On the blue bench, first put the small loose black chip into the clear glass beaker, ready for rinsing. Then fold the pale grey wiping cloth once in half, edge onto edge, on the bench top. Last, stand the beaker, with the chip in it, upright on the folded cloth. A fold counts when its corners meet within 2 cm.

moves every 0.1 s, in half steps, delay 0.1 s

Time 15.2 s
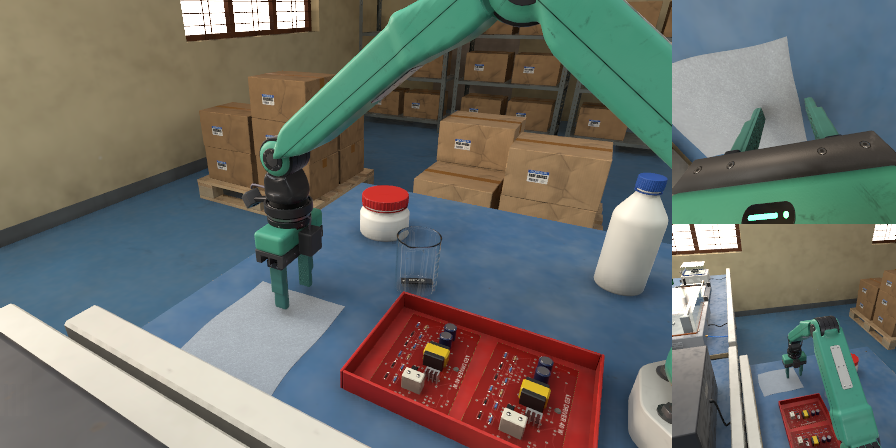C526 R482602392500600500547500588057

R500510500
hold
R500502500
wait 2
R500502500
R500504500
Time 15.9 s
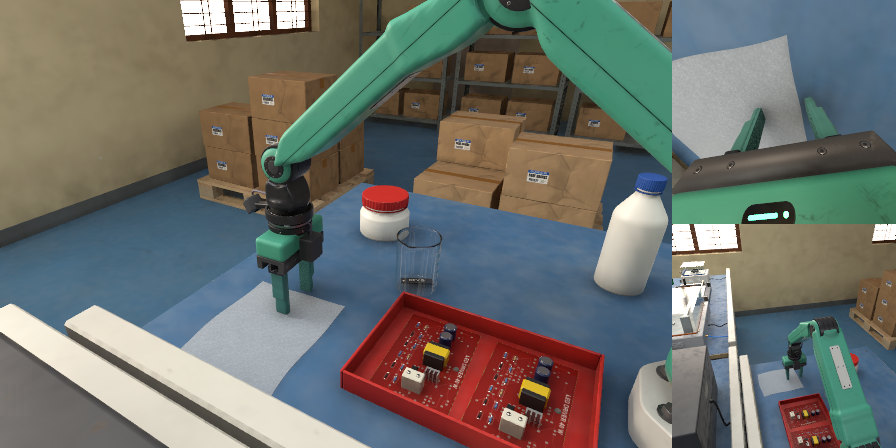C526 R482603392500600500547500588057

R500508500
R500508500
R499510497500500500489
R497510492
R495508487500500500478
R496508485
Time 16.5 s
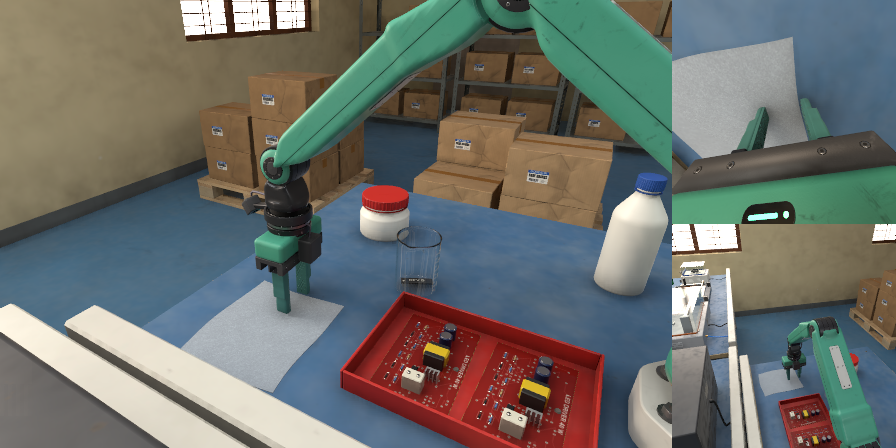C526 R481603392500600500547500588034

R496508485500502500490
R494508482
R494508482500500500490
R493508482500500500490
R494508484500500500493
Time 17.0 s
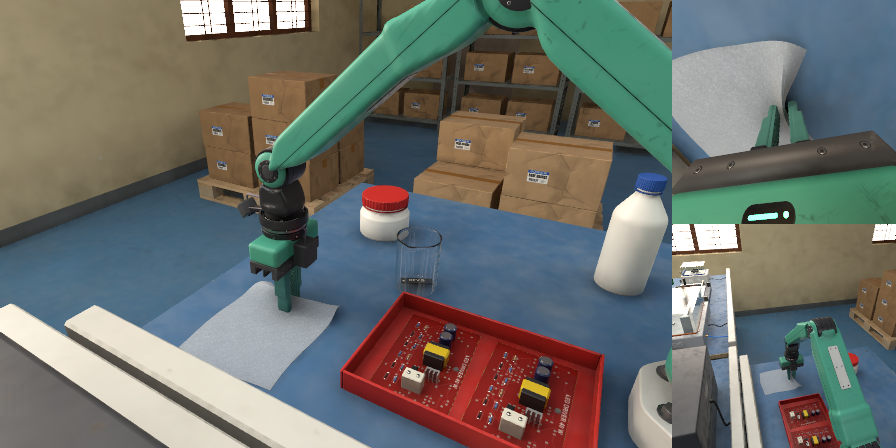C526 R480603389499600500548500588014

R494508482500500500493
R495508487500500500495
hold
hold
R502508496
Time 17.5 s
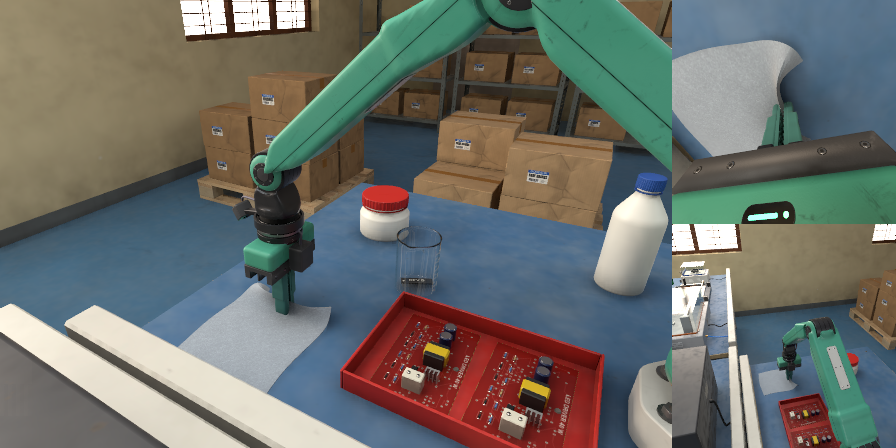C526 R479603387499600500548500588003

hold
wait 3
R497486497499500497500
R495470491
R486446483499502497500
R481434474
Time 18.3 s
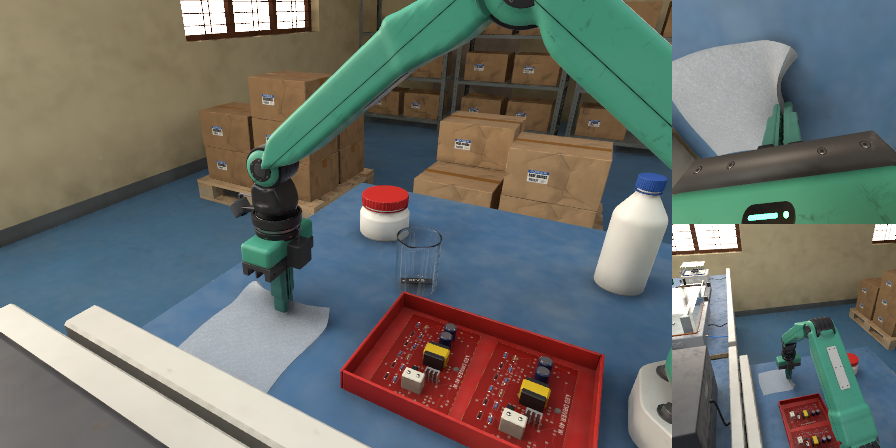C526 R478599385500600500548500588003

R472438460498504499500
R466450446500504500500
R460474435
R462498431
R464526437
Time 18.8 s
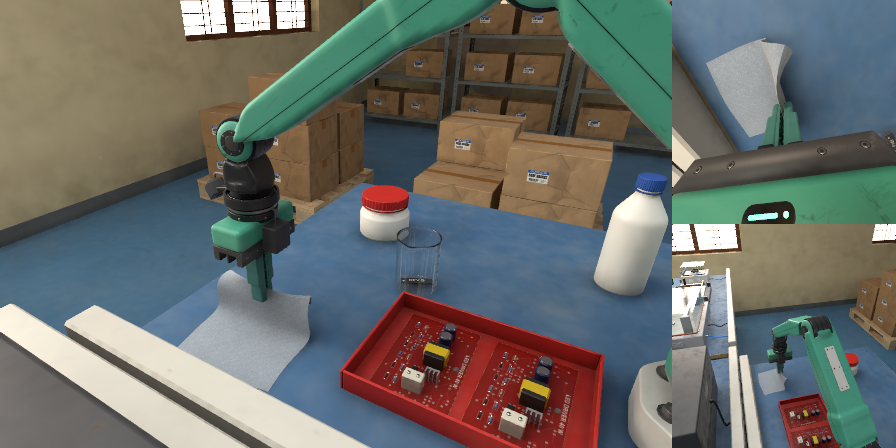C526 R472591376500600500550500587003

R470544448
R478550465
R488546477
R492534488500500500500
R497524492500500500515
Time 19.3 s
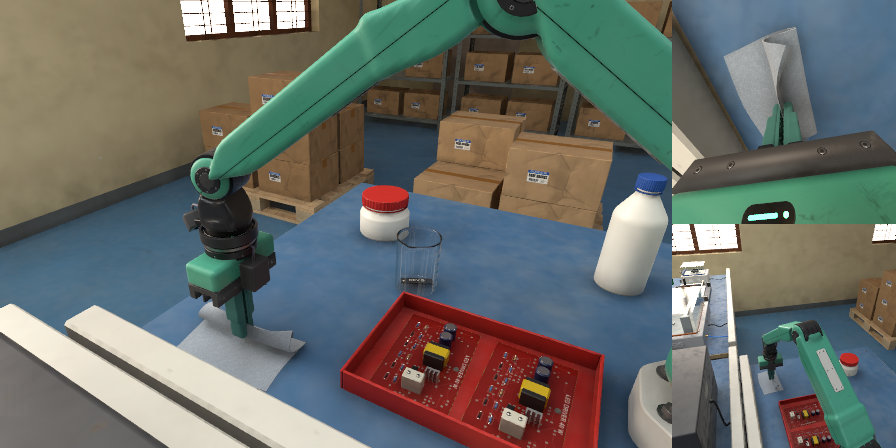C526 R467599367501600500550500587003

R497514497500500500506
hold
hold
hold
hold
